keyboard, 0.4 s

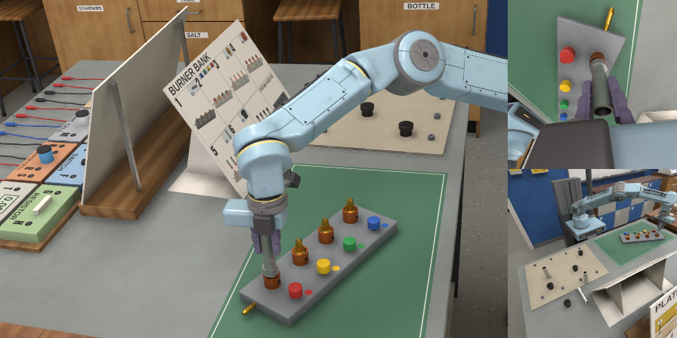R -49 749 967, 0 100 0, -96 0 27, 21. Base. Camera 860, -6 52 85, 99 11 0

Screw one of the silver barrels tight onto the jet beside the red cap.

> a1 s2 e14 x9
